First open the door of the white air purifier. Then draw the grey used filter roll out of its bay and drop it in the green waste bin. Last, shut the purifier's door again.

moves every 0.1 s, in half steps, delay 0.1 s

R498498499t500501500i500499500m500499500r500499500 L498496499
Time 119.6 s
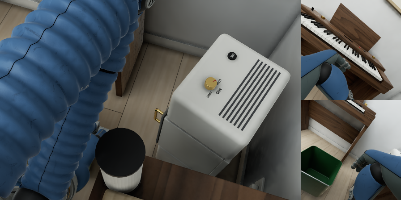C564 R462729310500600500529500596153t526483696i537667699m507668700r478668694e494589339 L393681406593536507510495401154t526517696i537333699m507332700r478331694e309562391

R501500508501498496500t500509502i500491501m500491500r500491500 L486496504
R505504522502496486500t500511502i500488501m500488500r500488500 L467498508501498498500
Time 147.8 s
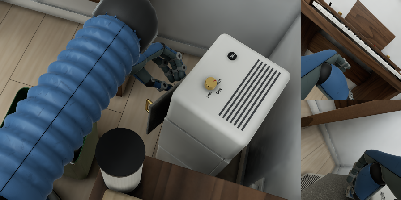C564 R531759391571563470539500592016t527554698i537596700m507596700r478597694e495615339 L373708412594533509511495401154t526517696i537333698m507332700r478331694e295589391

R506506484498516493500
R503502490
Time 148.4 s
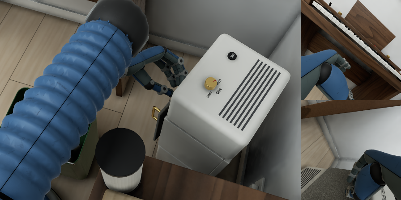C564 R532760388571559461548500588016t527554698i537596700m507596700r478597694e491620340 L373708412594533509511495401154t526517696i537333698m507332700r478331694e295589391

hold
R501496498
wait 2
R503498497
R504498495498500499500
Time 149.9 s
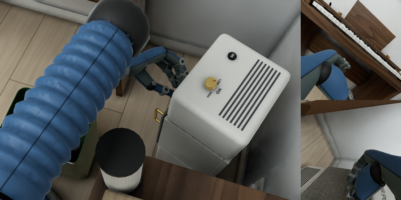C564 R534760387571558461548500588016t527554698i537596700m507596700r478596693e492619340 L373708412594533509511495401154t526517696i537333698m507332700r478331694e295589391

hold
hold
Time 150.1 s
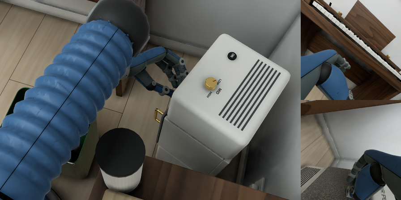C564 R534760387572558461547500588016t527554698i537596700m507596700r478596693e492619340 L373708412594533509511495401154t526517696i537333698m507332700r478331694e295589391

R500498497
R500498497r499501501
hold
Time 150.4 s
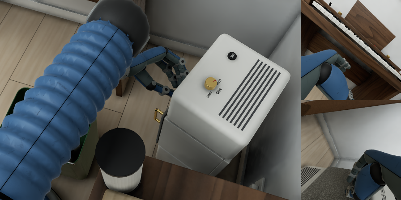C564 R534760387571558461548500588016t527554698i537596700m507596700r478596693e492619340 L373708412594533509511495401154t526517696i537333698m507332700r478331694e295589391

hold
R489494507
R469488521i500501500r500501500
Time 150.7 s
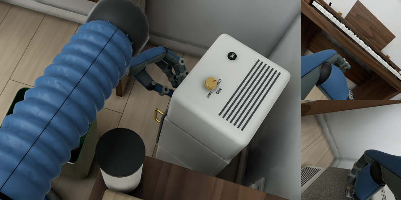C564 R534760387571558461548500588016t527554698i537596700m507596700r478597694e492619340 L373708412594533509511495401154t526517696i537333698m507332700r478331694e295589391

R441472523502498501500t500491500i500509500m500509500r500510500
R416452512503494503500t500483500i500517500m500516500r501512499
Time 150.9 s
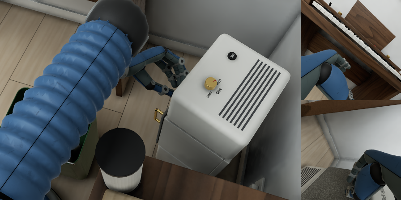C564 R533760388571558461548500588016t527554698i537596700m507596700r477597694e491619340 L373708412594533509511495401154t526517696i537333698m507332700r478331694e295589391

R405434487502490504500t500476500i500518499m500524500r501520500
R405424463502488504500t500473500i500522500m500526500r500523500
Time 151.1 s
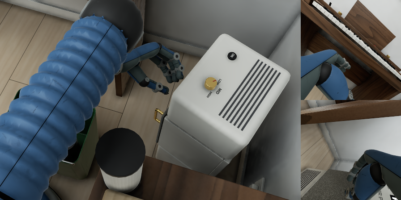C564 R527757390571559462547500588031t527546698i537604700m507604700r478605694e488617342 L373708412594533509511495401154t526517696i537333698m507332700r478331694e295589391

R410418449500488506500t500473500i500527500m500519500r500530500
R412418443500488506500t500473500i500531500m500522500r500524501e498420499
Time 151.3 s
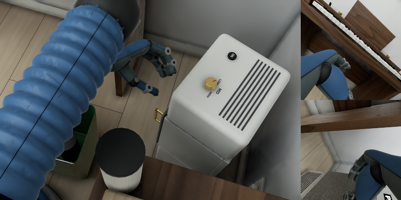C564 R519751389572561466543499590062t527530698i537616700m507620700r478618694e487610343 L373708412594533509511495401154t526517696i537333698m507332700r478331694e295589391

R413418441499490504500t500480500i500523500m500521500r500521500e497428497
R413418441499490504500
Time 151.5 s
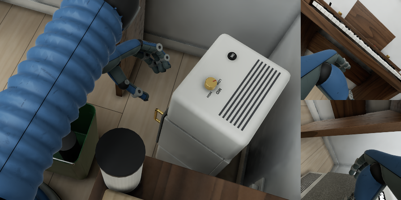C564 R511745385572562470539499592094t526513698i537636700m507632700r478637694e487603343 L373708412594533509511495401154t526517696i537333698m507332700r478331694e295589391

R425428446497492503500r500507499
R440442456497494503500
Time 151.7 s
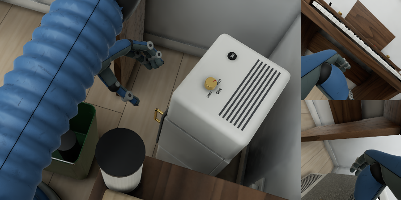C564 R504739380573564474535498594118t526503698i537647700m507646700r478646694e487596342 L373708412594533509511495401154t526517696i537333698m507332700r478331694e295589391

R461460472496498502500
R480478483
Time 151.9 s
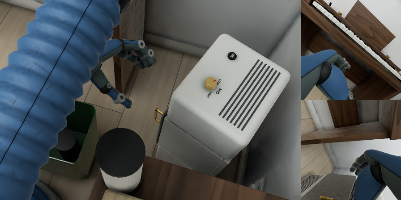C564 R498733377573565477532498595120t526501698i537648700m507648700r478648694e486591342 L373708412594533509511495401154t526517696i537333698m507332700r478331694e295589391

R494490492496502499500
hold
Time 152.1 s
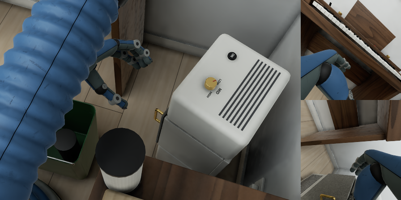C564 R496731375573565477531499595120t526501698i537648700m507648700r478649694e486589342 L373708412594533509511495401154t526517696i537333698m507332700r478331694e295589391

hold
hold
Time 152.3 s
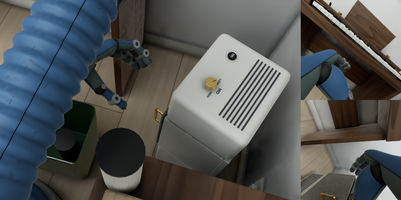C564 R496731375573564476532500595120t526501698i537648700m507648700r478649694e485589342 L373708412594533509511495401154t526517696i537333698m507332700r478331694e295589391

hold
hold
